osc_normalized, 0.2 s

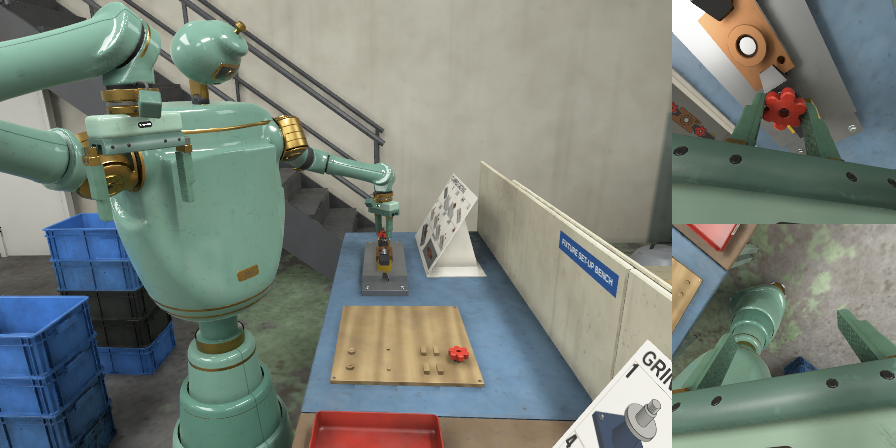R 329 -291 451, 0 0 -100, 0 -100 0, 110. L 62 673 95, 1 0 -100, -98 21 -1, 40. Base. Camera 925 -584 588, -63 72 -28, 76 64 -4

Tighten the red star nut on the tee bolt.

[0.000, 0.000, 0.000, 0.000, 0.000, 0.000, -1.00, 0.000, 0.000, 0.000, -0.004, 0.004, -0.633, 0.45, 0.000, 0.000, 0.000]
